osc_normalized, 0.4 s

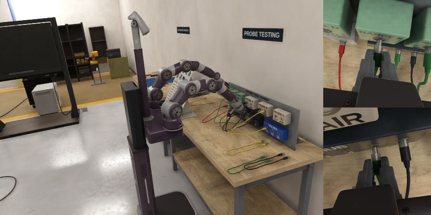R 678 -66 94, 55 0 -84, 0 -100 0, 13. L 679 186 210, 54 -1 -84, -1 -100 0, 13. Base. Camera -331 -1453 867, 24 90 -35, 95 -29 -10

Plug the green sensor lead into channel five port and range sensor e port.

[0.057, 0.003, 0.002, 0.000, 0.000, 0.000, 1.00, 0.059, 0.000, 0.001, 0.000, 0.000, 0.000, 1.00, -0.002, 0.000, 0.000]
